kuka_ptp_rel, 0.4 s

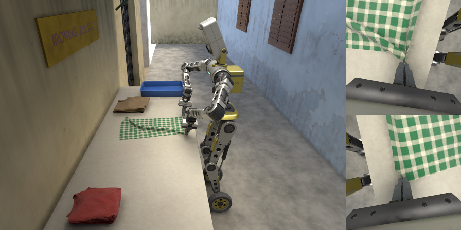R joints 68 50 -116 129 -144 54 5, 286 -122 25, 18 26 -95, 98 1 19, 1. L joints 54 67 -100 130 -136 49 -16, 285 184 27, 16 -29 -94, -99 -1 -16, 3. Torso joints 472. Base. Camera 437 1657 923, -3 -89 -45, -100 4 -1

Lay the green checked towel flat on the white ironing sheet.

R: GRIP(0.0)
L: PTP_REL {A1 -1.06, A2 0.38, A3 -0.42, A4 0.64, A5 -2.92, A6 1.00, A7 1.32}
L: GRIP(0.0)
